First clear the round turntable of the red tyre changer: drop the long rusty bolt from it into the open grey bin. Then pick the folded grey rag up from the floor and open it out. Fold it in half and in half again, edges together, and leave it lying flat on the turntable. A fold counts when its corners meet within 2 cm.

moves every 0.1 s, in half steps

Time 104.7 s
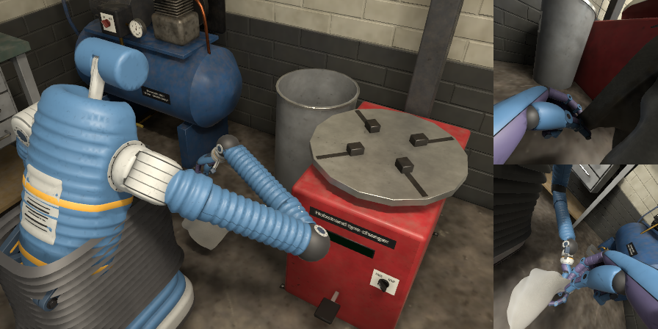C539 R459786579500600500418500557000t516545643i524560641m509557642r491536558e548755470 L457838592565547441433499425015t515473644i524445642m506443642r491468571e287804582

Lt500495499i500505500m500504500
Lt500495499i500505500m500504500
Lt500495499i500505500m500505500
Lt500495499i500505500m500505500
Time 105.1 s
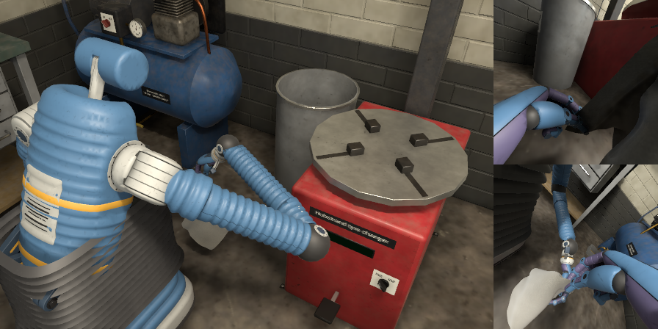C539 R459786579500600500418500557000t516545643i524560641m509557642r491536558e548755470 L457838592565547441433499425001t515465643i524450642m506448642r491468571e287804582

Lt500495499i500506500m500505500
Lt500495499i499507499m500505500
Lt500499500m500506500
Li499503498m500506499
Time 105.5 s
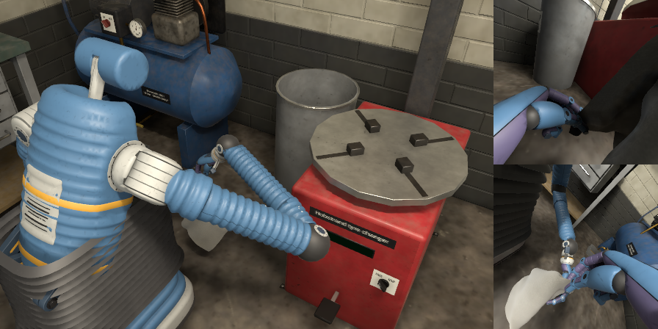C539 R459786579500600500418500557000t516545643i524560641m509557642r491536558e548755470 L457838592565547441433499425000t515465643i525452644m506451643r491468571e287804582

Lt501489499i497508496m500505496r500500499
Lt502471495i495514493m499511492r500500496
Lt504455489i493521489m499517488
Lt505454488i493522488m499519488r500500496
